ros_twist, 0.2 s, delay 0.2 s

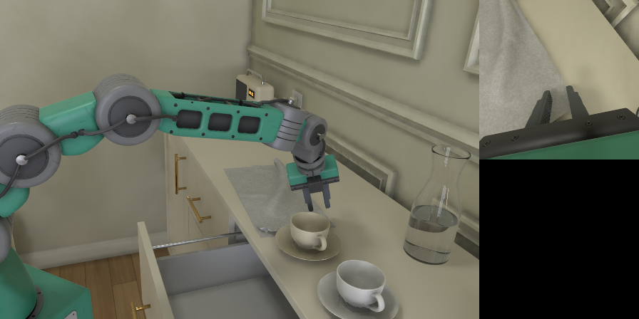R 647 -412 911, 47 -9 -88, 35 -89 28, 30. Camera -287 -602 1418, 84 37 -39, 42 -91 4

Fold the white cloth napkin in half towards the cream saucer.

twist: {linear: {x: -0.047, y: 0.050, z: 0.016}, angular: {x: -0.16, y: 0.33, z: 0.53}}
gripper: {position: 0.030}
